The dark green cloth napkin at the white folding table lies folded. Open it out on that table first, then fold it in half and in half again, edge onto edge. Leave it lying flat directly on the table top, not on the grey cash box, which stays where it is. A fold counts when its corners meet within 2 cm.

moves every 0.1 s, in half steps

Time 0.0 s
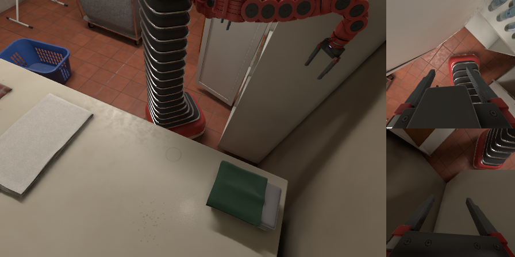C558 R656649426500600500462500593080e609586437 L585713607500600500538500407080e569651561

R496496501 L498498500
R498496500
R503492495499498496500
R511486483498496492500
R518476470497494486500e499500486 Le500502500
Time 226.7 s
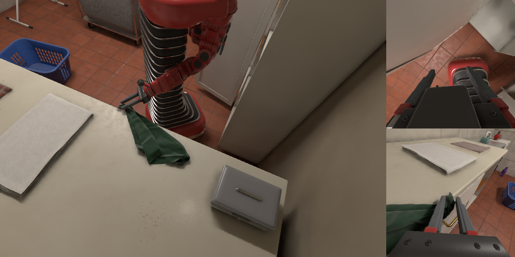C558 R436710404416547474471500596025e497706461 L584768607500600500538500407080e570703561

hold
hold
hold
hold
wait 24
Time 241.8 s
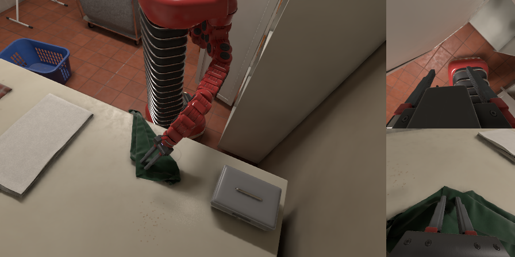C558 R472709328439567457443500582024e536668402 L584768607500600500538500407080e570704561

R498506502
R498506500
R498508500
R498508500
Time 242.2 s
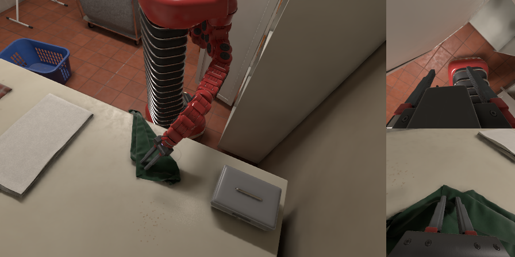C558 R472711328439567457443500582024e536669402 L584768607500600500538500407080e570704561

R498508502
R498508502
R498508502
R498508500
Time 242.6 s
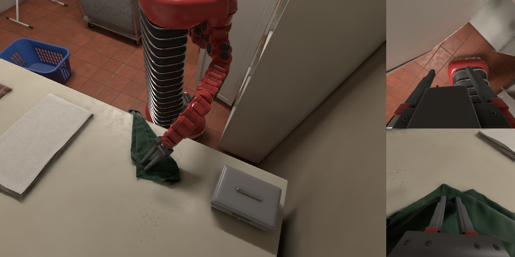C558 R472712328439566457443500582024e536670402 L584768607500600500538500407080e570704561

R498498500
hold
hold
hold
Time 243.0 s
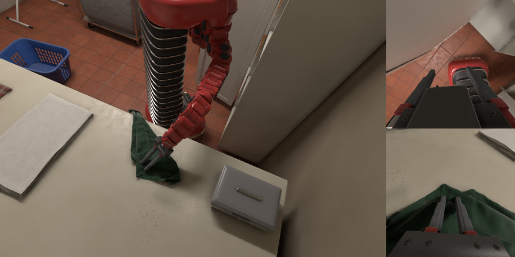C558 R472712328439566457443500582024e536670402 L584768607500600500538500407080e570704561

hold
hold
R498500502
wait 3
R498500500
hold
hold
R498500500500500500494
hold
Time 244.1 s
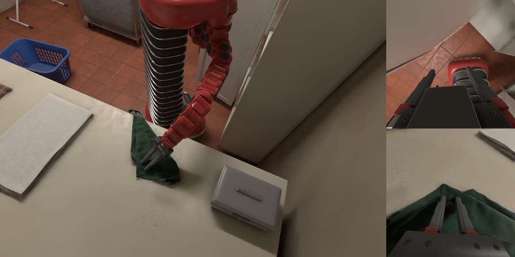C558 R472712328439566457443500582020e536670402 L584768607500600500538500407080e570704561

hold
R498500502500500500494
hold
R498500502502500498496
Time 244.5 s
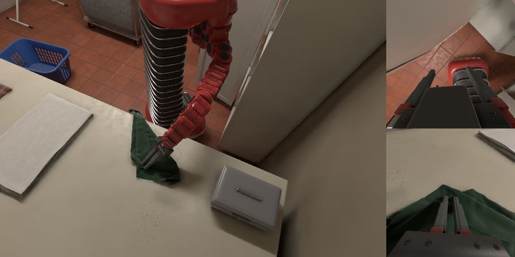C558 R472712328439566457443500582008e536670402 L584768607500600500538500407080e570704561

hold
R498500500502500498497
R498500500500500500500
hold
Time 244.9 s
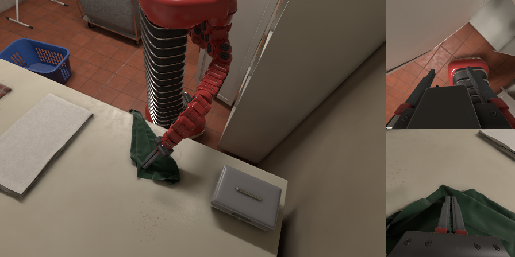C558 R473712328439567457443500582003e536669402 L584768607500600500538500407080e570704561

hold
R496500503500500500497
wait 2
R498500500500500500504
R498500500
hold
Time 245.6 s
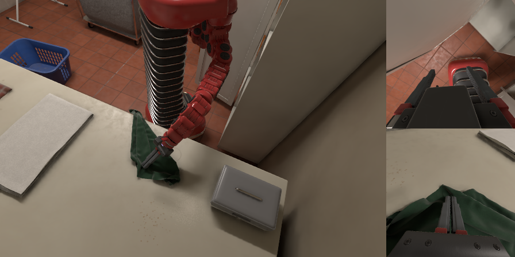C558 R473712328439566457443500582003e536670402 L584768607500600500538500407080e570704561

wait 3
R505484505500498500500
R512464508498496502500
R519446512496492503500
R523436514497492505500
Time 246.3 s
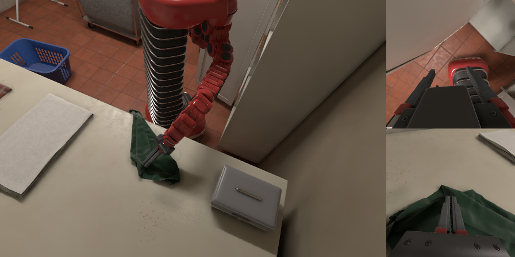C558 R474708328439566455441501581003e537669403 L584768607500600500538500407080e570704561

R523434514497492505500
R521438512497492505500
R514458509
hold
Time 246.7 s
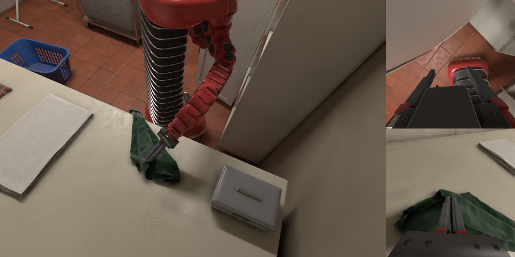C558 R478699330440564452438501578003e540668406 L584768607500600500538500407080e570704561

hold
hold
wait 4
R496498503
hold
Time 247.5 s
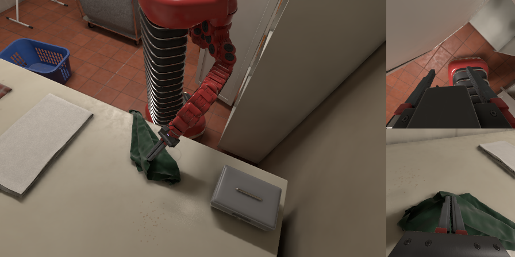C558 R478698330440564451437500578003e540668407 L584768607500600500538500407080e570704561

hold
hold
R517482513496494503500e500522518
R537462523495490505500
R554444532492484510500
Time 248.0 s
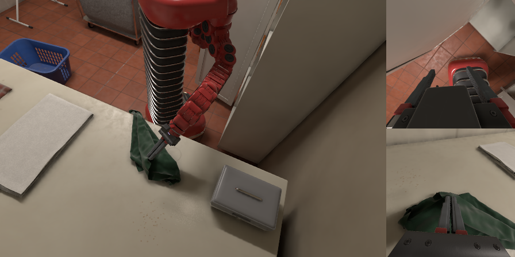C558 R480696332441563449436501577003e540670409 L584768607500600500538500407080e570704561

R564432534490482510500e473540555
R571434534490480510500e456538554
R575444535492478510500e443538549
R582460540494476509500e445536542
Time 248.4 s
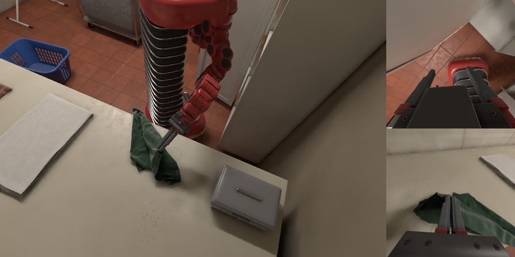C558 R490686337442555440429501570003e534676418 L584768607500600500538500407080e570704561

R586476547495476507500e451534539
R587490555495478505500e462536541 Le500502500
R588506559495478503500e469534545 Le500502502
R586518560496480503500e471530549 Le500500502
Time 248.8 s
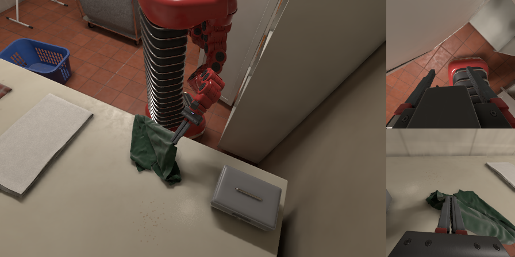C558 R504683344447550431421500561003e528682425 L584768607500600500538500407080e570704561

R582530560496480503500e474528552 Le500498500
R582538558496482503500e477524556
R579548557498482502500
R577556553498484500500
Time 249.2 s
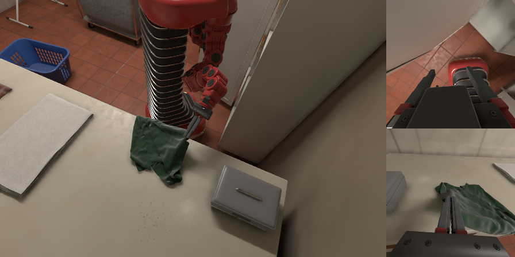C558 R516688353453547425415500553003e524687433 L584768607500600500538500407080e570704561

R570564553500486500500
R557562545
R542550534502494498500e519548525
R533534520500494498500e546566513
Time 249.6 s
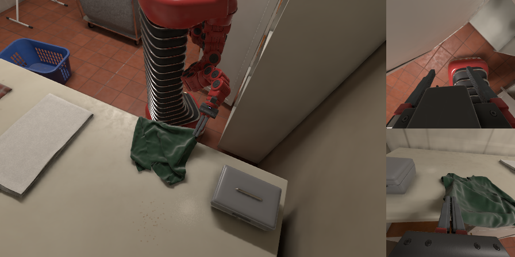C558 R526697360457546422412499548003e525693439 L585768607500600500538500407080e570704561

R526526515e587594506
R518528517e604600511
R510534520502500500500e594584517
R511544524502500502500e579572528
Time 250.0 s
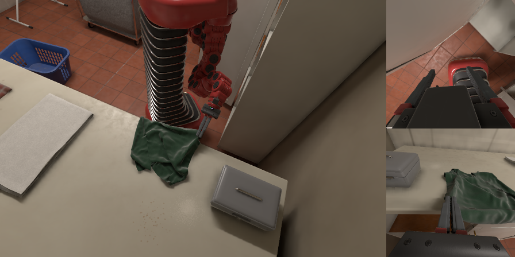C558 R530702362460546421411500545003e538707440 L585768607500600500538500407080e570704561

R518554527502498502500e572568540
R519554525e558560543
R514538518e537540531
Re518520517
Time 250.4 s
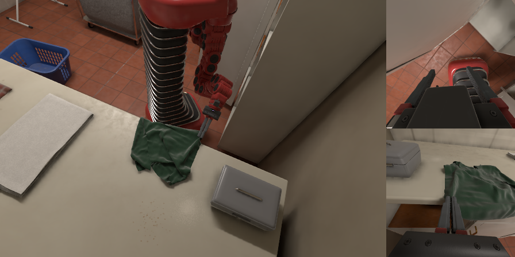C558 R533709365461547421410499544003e547716446 L585768607500600500538500407080e570703561

R499506504
hold
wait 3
R498498502500498500527
hold
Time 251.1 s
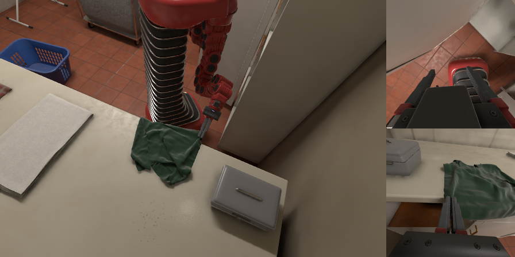C558 R533710366460547421410499544003e548717446 L585768607500600500538500407080e570704561

hold
R496498501500500498500
hold
hold
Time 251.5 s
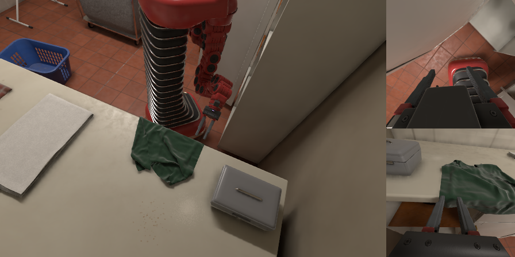C558 R533710366461547421410500544030e548717447 L585768607500600500538500407080e570704561

hold
hold
hold
hold
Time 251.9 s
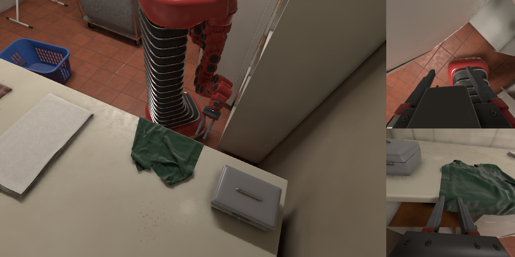C558 R533710366461547421410500544030e548717446 L585768607500600500538500407080e570704561

hold
hold
hold
hold
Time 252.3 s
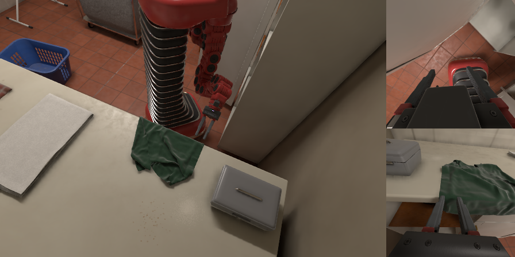C558 R533710366461547421410500544030e548717446 L585768607500600500538500407080e570704561

R495468497495500503540e536498495
R486440491491502504540e560488483
R459424472494506501540e553464452
R431424451502512498536e520438420
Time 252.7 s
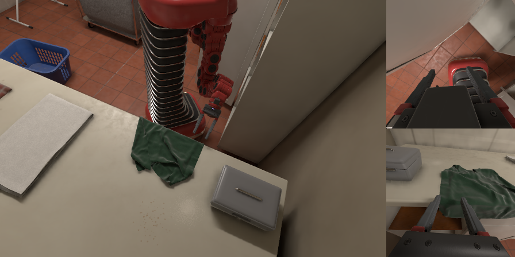C558 R533705365461544420410500544051e554715444 L585768607500600500538500407080e570704561

R404432432509516494500e485418397
R389442421515518493500e463406389
R382452416516520490500
R380458417516518490500
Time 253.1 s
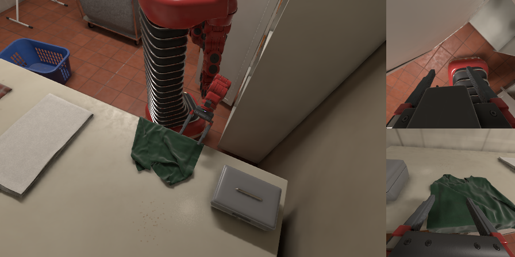C558 R517696353455551427415500552080e550702428 L585768607500600500538500407080e570704561

R378470415516514488500
R376482416514510489500
R378496415514506489500
R381504419512506489500e401430447 Le499500496
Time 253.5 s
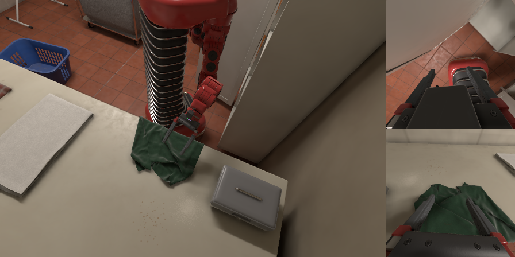C558 R499693339453560435419499558080e539689415 L584768607500600500538500407080e570704561

R391508429510504490500
R406506442506504491500
R435506464
hold
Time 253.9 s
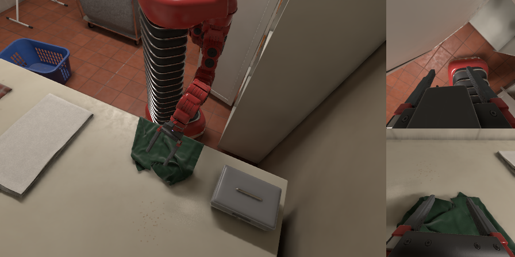C558 R486694330454565440420499560080e527679408 L584768607500600500538500407080e570704561

R483500495
hold
hold
R496498501500500500500
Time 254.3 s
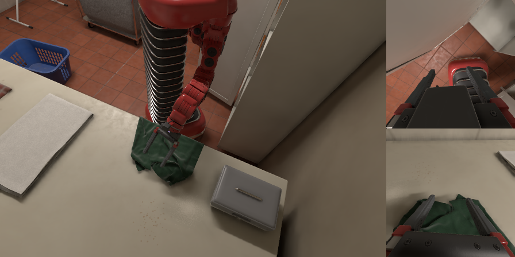C558 R483694328455566440420500560080e526678408 L584768607500600500538500407080e570704561

R496500501500500500460
R484512499498498502460
R469528498496496503460
R455548499496496503460
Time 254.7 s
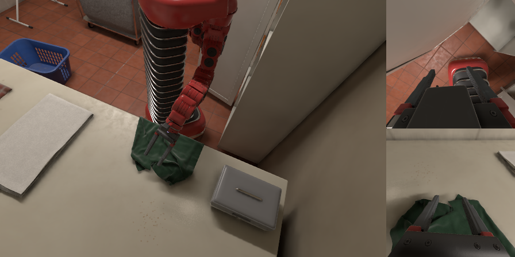C558 R481696328455565439420500560052e524679408 L584768607500600500538500407080e570704561

R453562498496494501471
R463570500500496500500
R478568501504496497500
R490548500
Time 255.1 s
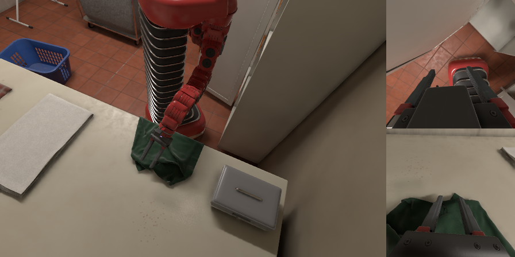C558 R475706328456565438418500558040e520686411 L584768607500600500538500407080e570704561

hold
hold
hold
hold
